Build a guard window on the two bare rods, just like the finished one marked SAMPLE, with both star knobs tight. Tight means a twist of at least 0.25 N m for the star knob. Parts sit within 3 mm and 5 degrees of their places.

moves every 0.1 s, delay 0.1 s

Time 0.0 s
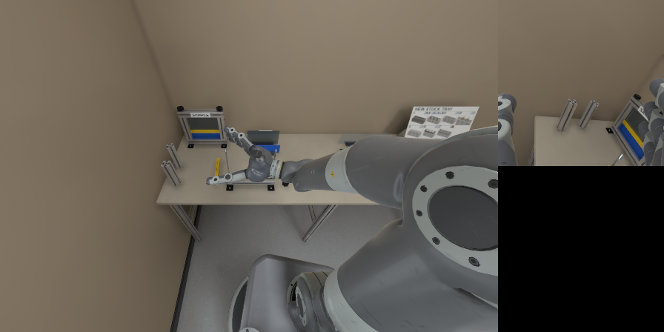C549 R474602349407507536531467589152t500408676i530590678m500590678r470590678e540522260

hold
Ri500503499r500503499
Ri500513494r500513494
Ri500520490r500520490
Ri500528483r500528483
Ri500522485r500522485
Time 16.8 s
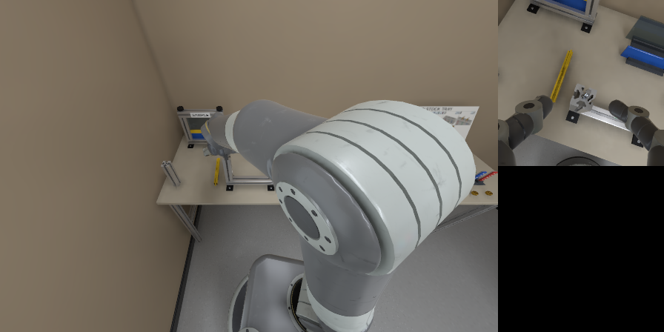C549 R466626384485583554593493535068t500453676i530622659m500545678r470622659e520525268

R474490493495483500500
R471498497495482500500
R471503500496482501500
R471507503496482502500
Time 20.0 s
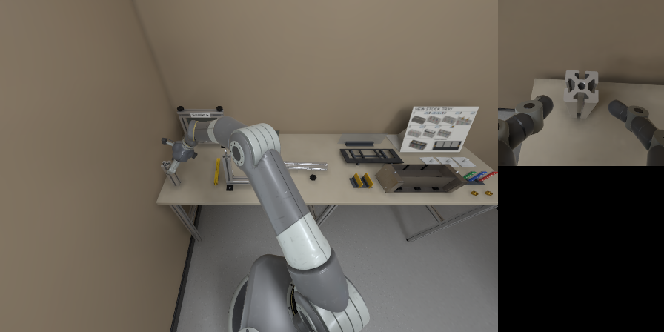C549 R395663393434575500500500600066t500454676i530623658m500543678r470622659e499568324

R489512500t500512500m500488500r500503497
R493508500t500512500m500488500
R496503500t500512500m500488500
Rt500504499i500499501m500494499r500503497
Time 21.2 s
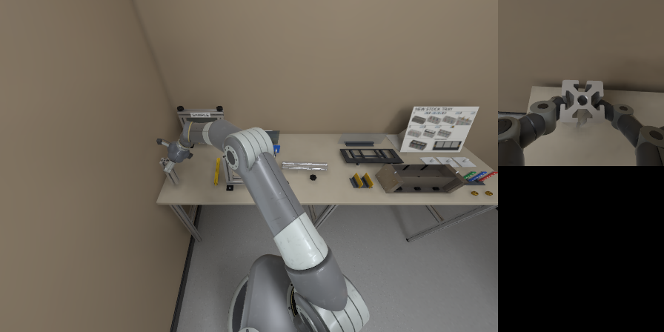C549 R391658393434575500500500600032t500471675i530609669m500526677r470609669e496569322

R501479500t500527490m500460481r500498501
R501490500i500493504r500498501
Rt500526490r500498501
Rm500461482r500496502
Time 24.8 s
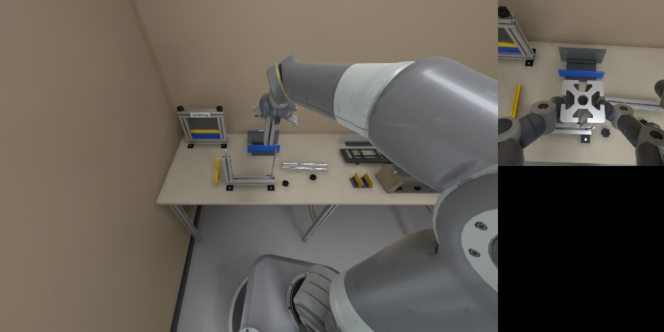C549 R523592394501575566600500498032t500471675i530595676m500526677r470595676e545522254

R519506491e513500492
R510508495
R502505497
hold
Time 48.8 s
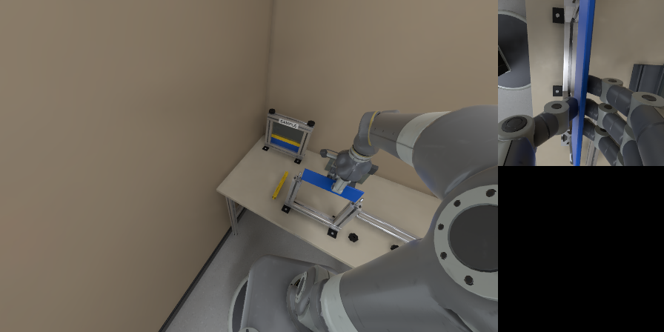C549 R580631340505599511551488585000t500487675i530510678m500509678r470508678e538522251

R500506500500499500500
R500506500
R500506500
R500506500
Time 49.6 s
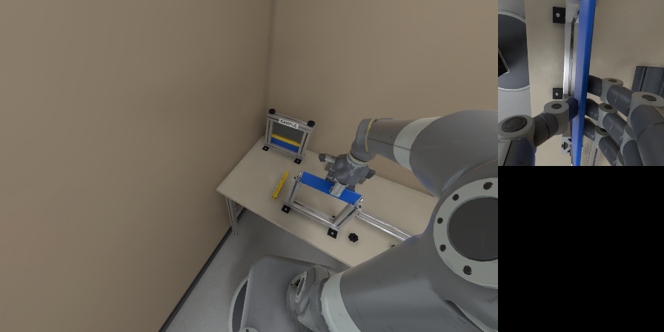C549 R580635340505599511550488586000t500487675i530510678m500509678r470508678e539522252

R500513500
R500523500
R500532500
R500539500
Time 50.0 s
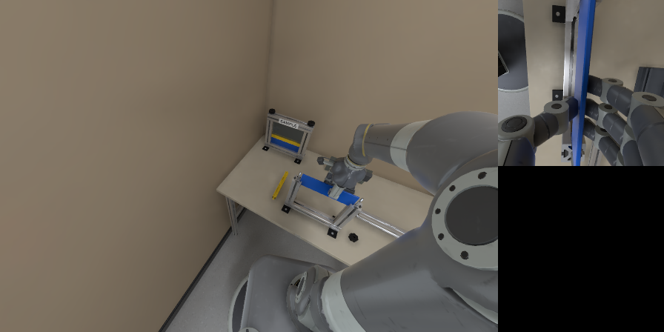C549 R580641340505599511550488586000t500487675i530510678m500509678r470508678e541522255

R500542500
R500543500
R500543500
R500540500
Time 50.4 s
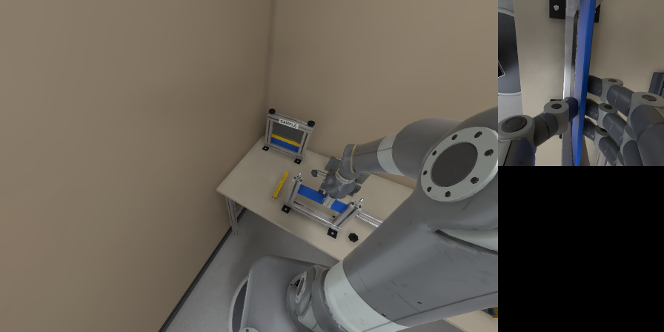C549 R580662340505599511550488586000t500487675i530510678m500509678r470508678e549524270

R500536499
R500527499
R500518500
R500513500
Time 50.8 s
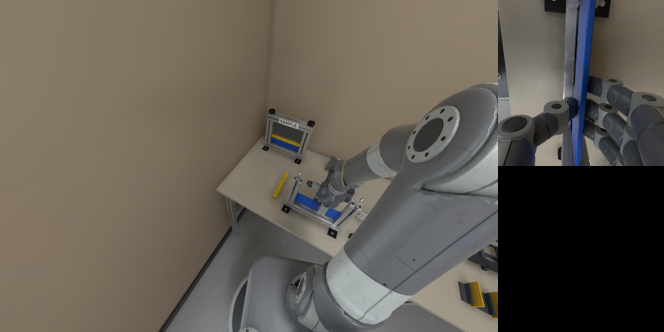C549 R580675340505599511550488586000t500487675i530510678m500509678r470508678e554527278

R500510500
R500508500
R500507500
R500504500
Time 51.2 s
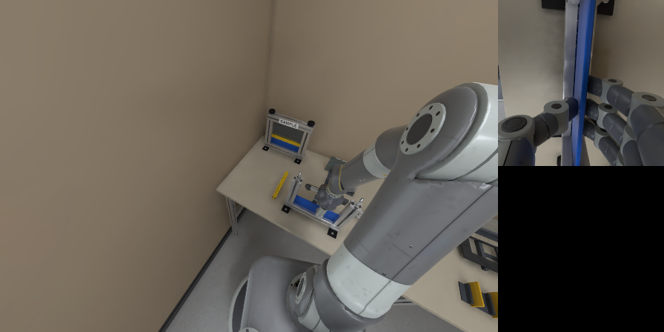C549 R580681340505599511550488586000t500487675i530510678m500509678r470508678e556529284

R500501500
Ri500482491m500484492
hold
R500501500t500520491i500487494m500488495r500486494
Rt500507497i500495498m500496498r500495498
R500500500t500499500i500501500m500501500r500501500
Rt500498500i500502500m500502500r500502500
Rt500497500i500503500m500503500r500503500
Rt500496500i500504500m500504500r500504500
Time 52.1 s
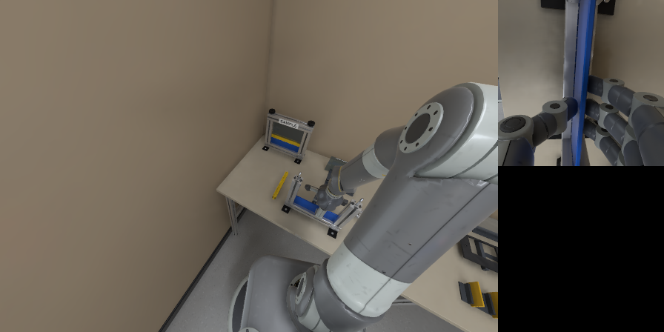C549 R580681340505599511550488586003t500484675i530512678m500511678r470510679e556529283

Rt500487500i500513500m500513500r500515499
Rt500486500i500513500m500514500r500515499
Rt500491501
Rt500496500
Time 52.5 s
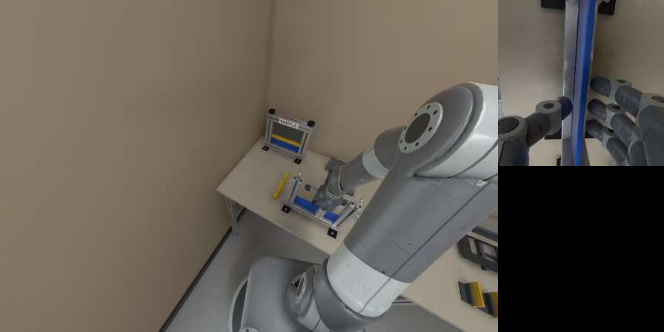C549 R580681340505599511550488586027t500473675i530524678m500523678r470523678e556529284

R500498500
R500492500
R500483501500499500500
R499471504500495499500
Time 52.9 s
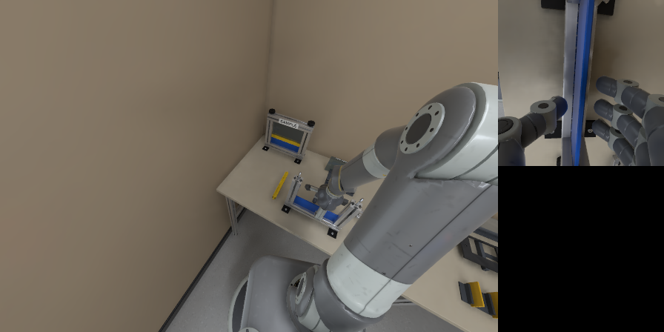C549 R580679340505599511550488586032t500471676i530526678m500527678r470527678e555527280

R497464508500490499500
R496467511500486499500
R496473515500483499500t500499500i500501500m500501500r500501500
R495477518500482499500
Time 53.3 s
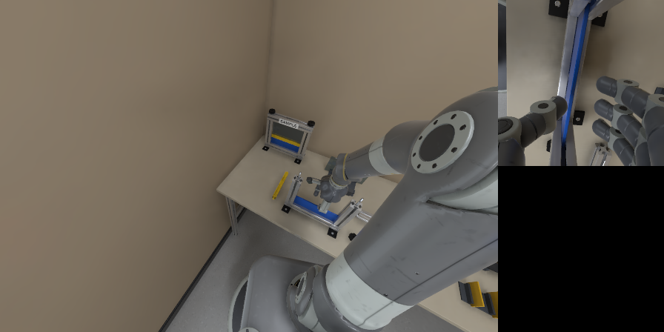C549 R579666343505599513537486592032t500471676i530526678m500527678r470527678e550525273

R494479519501482499500i500502500
R493482520501482499500
R493484522501482499500t500499500m500501500r500501500
R491487524502482498500
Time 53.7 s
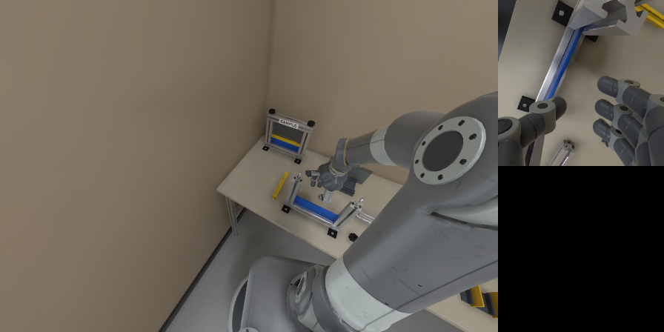C549 R576655353503599515507485599034t500470676i530528678m500528678r470528678e549524271

R490489524502482498500t500498500i500501500m500502500r500502500
R489490524502482498500r500501500
R488492525502483498500i500501500r500501500
R487495525502483498500
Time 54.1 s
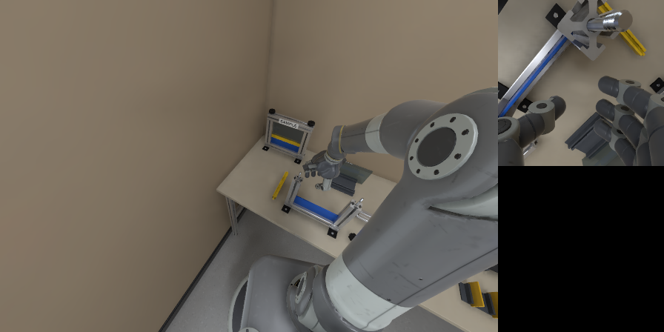C549 R572651362502598518482483597037t500469676i530529678m500529678r470529678e549525273

R486497525502482498500t500499500i500501500m500501500r500501500
R485499524503482498500
R484501523503482498500
R483503522503482497500
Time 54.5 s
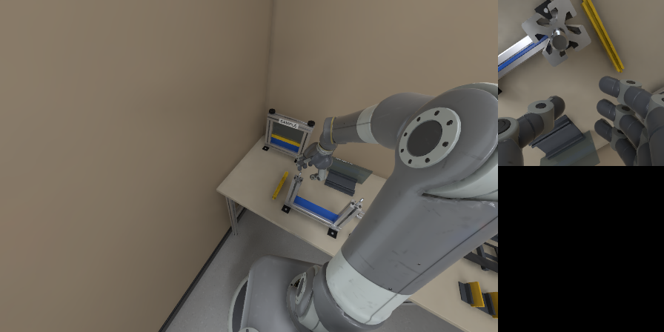C549 R565650375499598521453481586039t500468676i530530679m500530678r470530678e551527280

R482506521503483497500
R481509519503483497500
R481511517503483497500
R480515514503483497500
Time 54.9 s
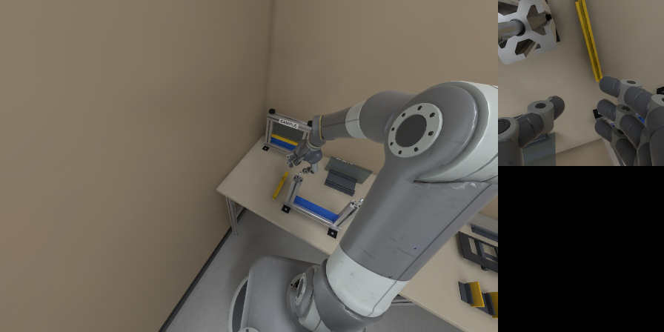C549 R557653384498597524431481570039t500468676i530530679m500530678r470530678e553530287

R479518512503483497500
R478523509502485497500
R481525506501489497500
R487521504501493498500
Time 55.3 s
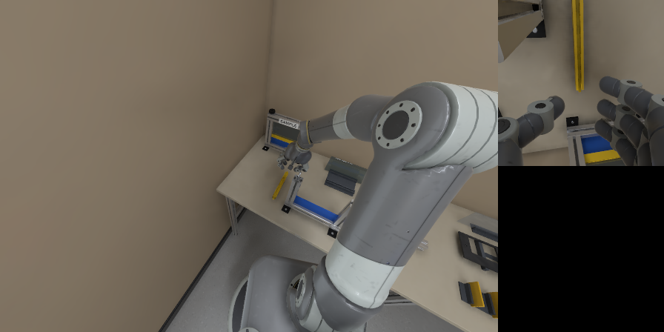C549 R548660388496596526417483552039t500468676i530530679m500530678r470530678e554532293

R494514502
R498506500
R500501499
hold
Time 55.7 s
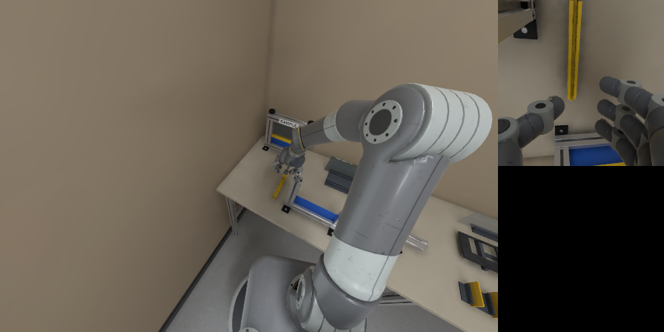C549 R545667389496596526413484547039t500468676i530530679m500530678r470530678e554535298

hold
R500506503499500500500
R499514506497500500500
R499527507492500501500e509520529
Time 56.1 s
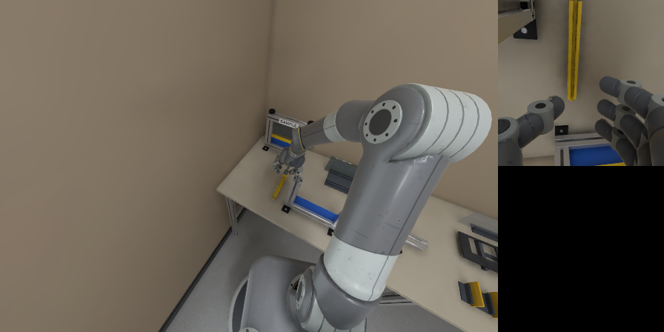C549 R545668390496596526413484547039t500468676i530530679m500530678r470530678e554535299

R499538506487500501500e511529539
R500543501486500501500
R499541497488500501500i500499500m500499500
R500534496493500500500t500503499i500497499m500497499r500498499
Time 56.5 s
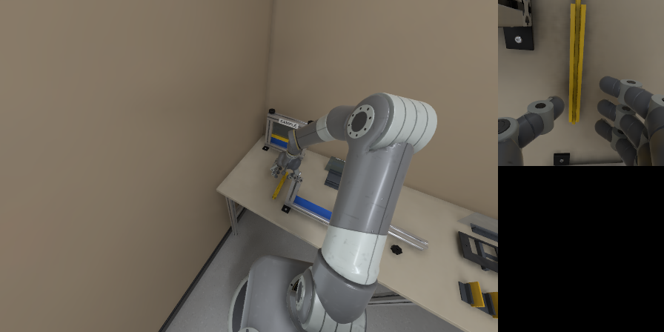C549 R544685391495600507413492549039t500468676i530530679m500530678r470530678e558550317

R500528498t500503500i500496500m500496500r500497500
R500521499t500511500i500488500m500488500r500488500
R500514499t500511500i500488500m500488500
R500507499t500510500i500494499m500494499r500490500
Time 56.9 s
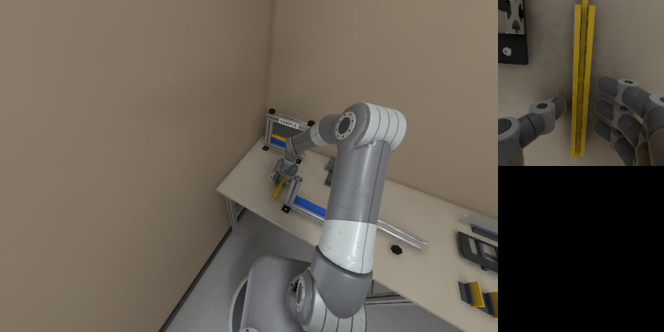C549 R544697390495600503413494550026t500473676i530523679m500523678r470524678e559555322

Rt500504501i500496500m500495500
Rt500503499i500497499m500497499r500498499
Rt500512495i500491498m500492498r500494498
R500499500t500520491i500488496m500489496r500490496
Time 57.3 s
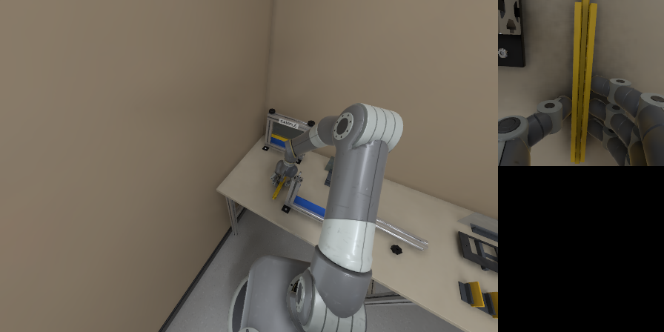C549 R544698390495600503413494550017t500478676i530518678m500518678r470518678e558555323

R501493500t500518492i500490496m500490496r500491496
R500485500i500490496m500490496r500490496
R500475500t500517493r500491497
R500469500m500490497
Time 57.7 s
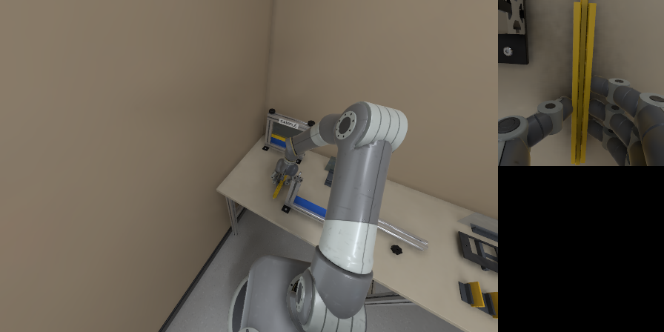C549 R544692390495600503413494550014t500479675i530517678m500517678r470517677e558552319

R500472501
R500480500
R500490500
hold
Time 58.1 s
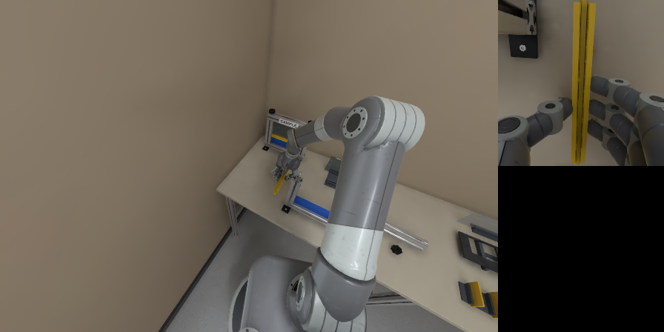C549 R544683390495600504413494549014t500479675i530517678m500517678r470518678e558548315

hold
hold
R501494500500501500500
R502485499500502500500
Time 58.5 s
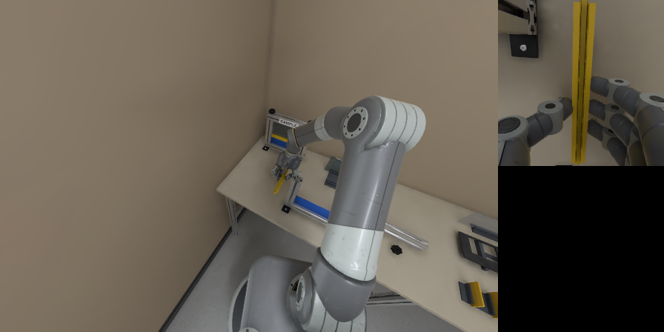C549 R544682390495600503413494550014t500479675i530517678m500517678r470518678e558548315

R505473497500506501500
R508464496500511501500
R509463495500515500500
R509466494499517500500
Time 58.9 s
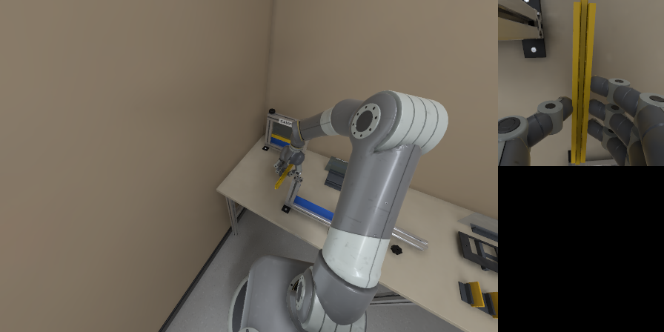C549 R547670389495600505420493560014t500479675i530517678m500517678r470518678e557542309

R510469493499517500500
R511470492499518500500
R511471490499518500500
R511471490500518500500
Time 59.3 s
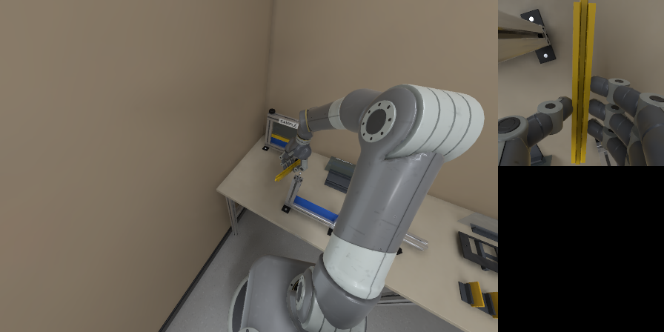C549 R552654385496600505442493581014t500479675i530517678m500517678r470518678e553534297

R511472489500518500500
R512472488499518500500
R512472487499518500500
R512473486499518500500
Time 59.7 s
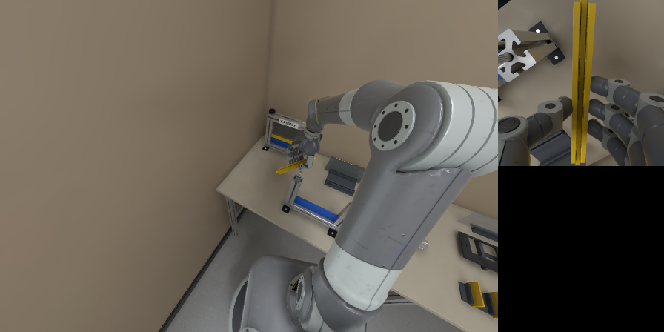C549 R556644381497600506464493593014t500479675i530517678m500517678r470518678e551530290

R512474484500518500500
R513475484500518500500
R514477482499518500500
R514478481499517500500
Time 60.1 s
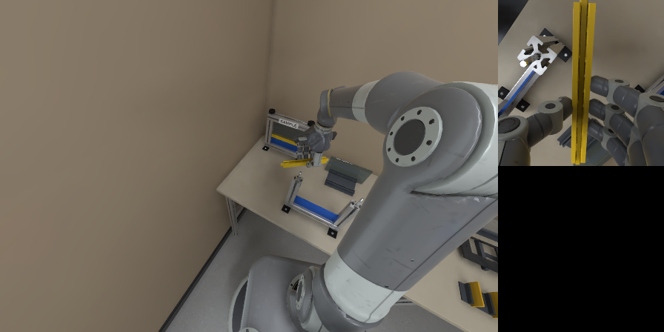C549 R563631372499600507495493600014t500479675i530517678m500517678r470518678e548526277

R514479479499518500500
R513480478499518500500
R513482476499518500500
R514484475500518500500
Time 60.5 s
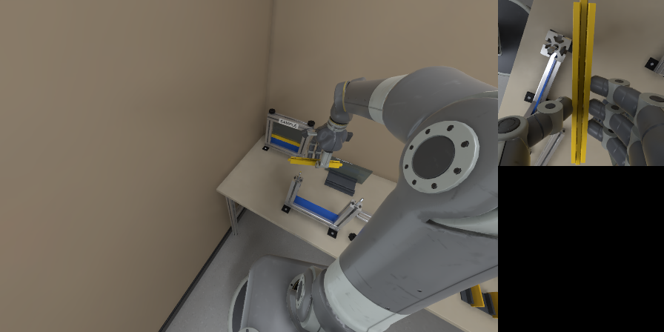C549 R568623364501600507519493598014t500479675i530517678m500517678r470518678e545524270

R514487474500518500500
R514489472499517500500
R514493467499516500500
R515498465499514500500
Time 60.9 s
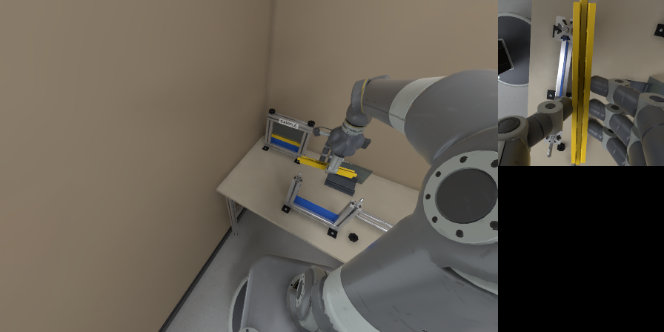C549 R574618352502600506544493589014t500479675i530517678m500517678r470518678e542522259

R511505472499508500500
R506512483499503500500
R503523493
R501531498
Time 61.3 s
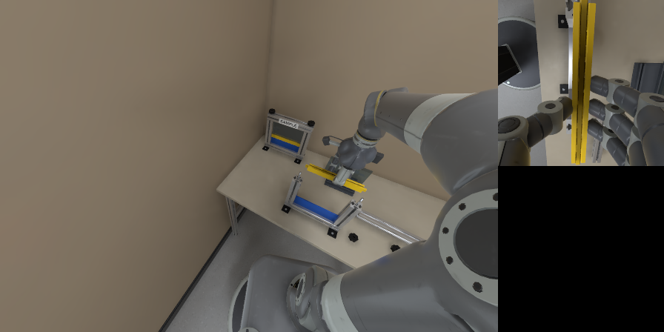C549 R578621341503600506554494584014t500479675i530517678m500517678r470518678e539522251

R500534500
R500532500
R499526500
R499517500
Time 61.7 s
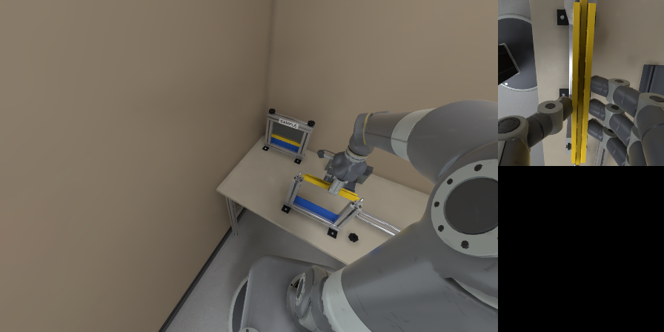C549 R578636341503600505554495584014t500479675i530517678m500517678r470518678e541522256

R500508500
hold
hold
hold
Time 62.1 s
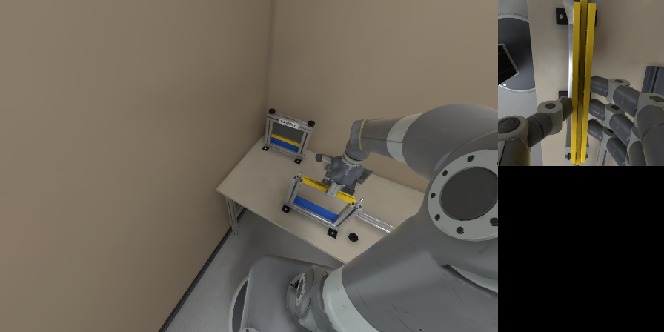C549 R578639341503600505554494584014t500479675i530517678m500517678r470518678e542522258

R499502500
R499505499501500499500
R499507500
R499507500
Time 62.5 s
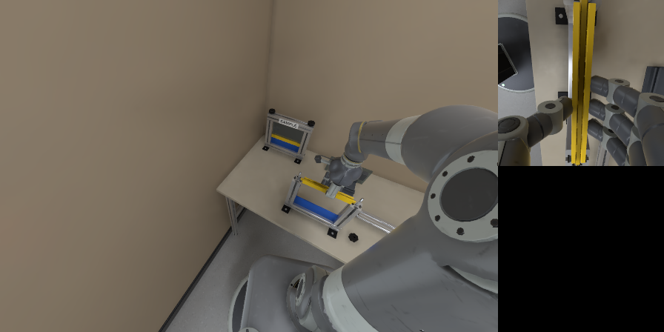C549 R578641341504600506554493584014t500479675i530517678m500517678r470518678e542522258

R500507500
R500507500
hold
hold
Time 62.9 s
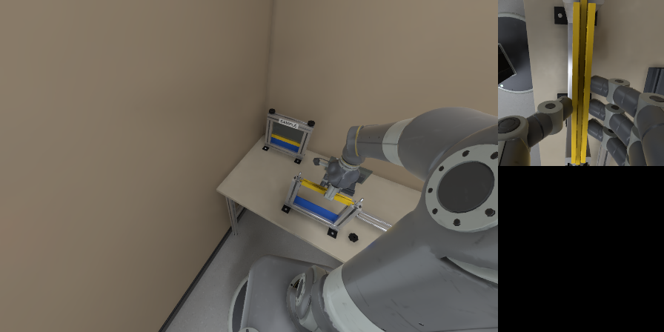C549 R578644341504600506554493584014t500479675i530517678m500517678r470518678e543522260

hold
R501506499
R501516500
R500529500
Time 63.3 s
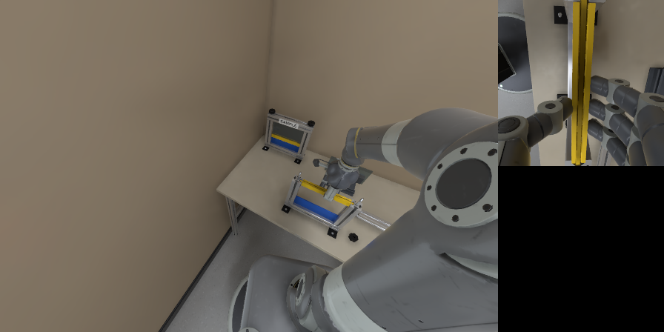C549 R578646341504600506554493584014t500479675i530517678m500517678r470518678e543522261

R499538500
R500542500
R500541500t500516493i500491497
R500531499
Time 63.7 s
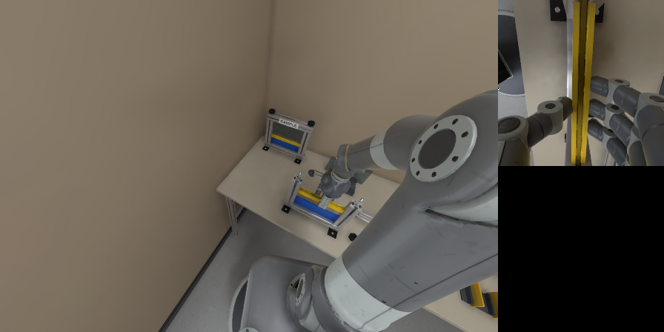C549 R578665341504600505554494584014t500479675i530517678m500517678r470518678e550525274

R500520499
R500513499
R500509500
hold
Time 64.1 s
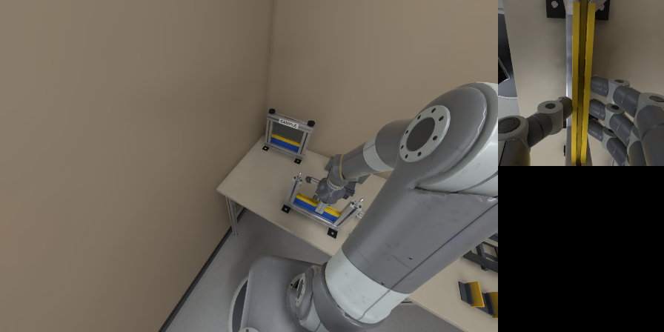C549 R578672341504600506554493584014t500479675i530517678m500517678r470518678e552526278

R500501500
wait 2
R500500500t500513495i500493498m500492497r500493498
R500499500t500504498i500498499m500497499r500498499
Rt500499500i500501500m500501500r500501500
Rt500498500i500502500m500502500r500502500
